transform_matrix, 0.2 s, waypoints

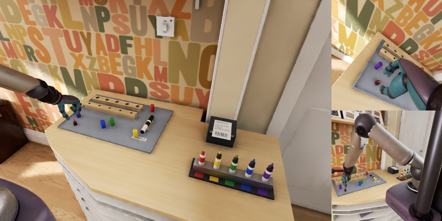R 572 265 71, 0 0 -100, 100 -9 0, 35, tips 15 22 124, 24 71 125, 6 72 125, -10 40 66, -22 39 60. Base. Camera 18 -400 643, 76 26 -59, 32 -95 0
matrix: 0.090 0.996 0.000 0.572 0.996 -0.090 -0.002 0.265 -0.003 0.000 -1.000 0.071; gripper: 0.035; thumb: 0.015 0.022 0.124; index: 0.024 0.071 0.125; middle: 0.006 0.072 0.125; ring: -0.010 0.040 0.066; little: -0.022 0.039 0.060
base: 0.000 0.000 0.000

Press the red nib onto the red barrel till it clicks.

matrix: 0.090 0.996 0.000 0.572 0.996 -0.090 -0.003 0.265 -0.003 0.000 -1.000 0.061; index: 0.024 0.072 0.125; little: -0.021 0.039 0.060
